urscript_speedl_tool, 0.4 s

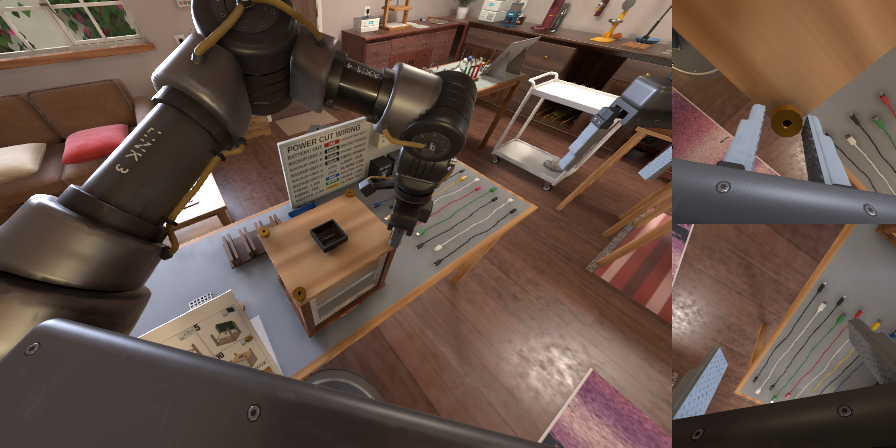R 449 221 309, 0 100 0, -98 0 21, 110. L 140 413 312, -1 100 0, 38 1 93, 35. Base. Head 12 50. Camera 1454, 0 77 64, 100 0 0

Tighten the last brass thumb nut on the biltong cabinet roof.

speedl(in_tool([0.000, 0.000, 0.000, 0.00, 0.00, 0.00]), a=5) # right
rq_move(0) # right
speedl(in_tool([0.002, 0.003, 0.001, -0.02, -0.01, -2.09]), a=5) # left
rq_move(174) # left
set_base([0.000, 0.000, 0.000])
set_head([0.00, 0.00])
